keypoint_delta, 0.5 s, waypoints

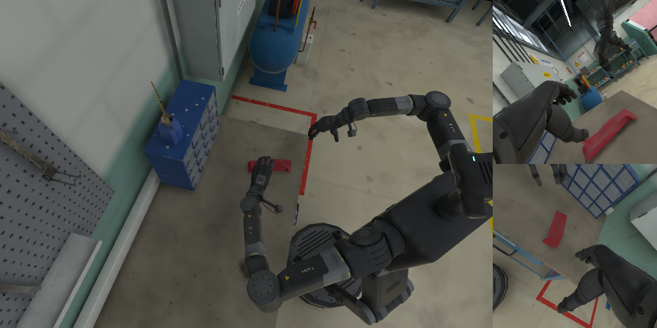R 395 993 679, 14 99 -3, -97 14 20, 96, tips 15 -12 123, 21 106 124, 4 107 125, -13 107 121, -28 104 102. L 132 1005 518, 21 72 67, -22 70 -68, 70, tips 15 -4 124, 21 -89 126, 4 -89 125, -12 -90 122, -27 -90 109. Camera 1169, 3 88 48, 100 -4 0

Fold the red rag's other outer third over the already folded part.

done
